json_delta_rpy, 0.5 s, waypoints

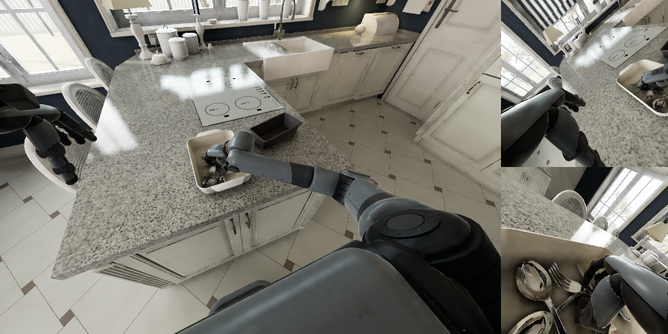R 619 -73 8, 13 9 -99, 80 59 15, 10, tips 18 27 107, 26 65 109, 6 44 75, -13 40 67. L 469 199 319, 0 0 -100, -100 0 0, 96, tips 17 13 122, 29 -106 123, 6 -107 125, -18 -107 121. Camera 122 -29 556, 60 -25 -76, -38 -92 0

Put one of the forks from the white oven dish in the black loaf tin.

{"right": {"position": {"x": 0.2, "y": 0.1, "z": 0.8}, "grip": 0.03, "thumb": {"thumb_x": 0.0, "thumb_y": 5.0, "thumb_z": 0.0}, "index": {"index_x": -0.3, "index_y": -6.2, "index_z": 0.1}, "middle": {"middle_x": 0.0, "middle_y": 0.1, "middle_z": 0.0}, "ring": {"ring_x": 0.0, "ring_y": 0.0, "ring_z": 0.1}}, "left": {"position": {"x": 0.3, "y": 0.0, "z": 0.0}}}
